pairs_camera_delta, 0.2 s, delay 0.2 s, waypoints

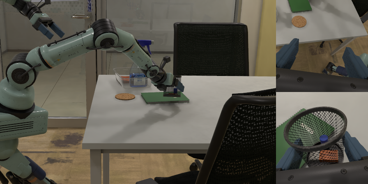R 162 -18 1769, 51 37 77, 83 2 -56, 82. L -379 -264 1761, 72 69 -8, -30 20 -93, 94. Camera 1337, 2 -96 -29

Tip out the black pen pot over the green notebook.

R: position x=+5 y=+0 z=-6 rotation rx=-9.0 ry=-6.6 rz=-1.4 grip=-10
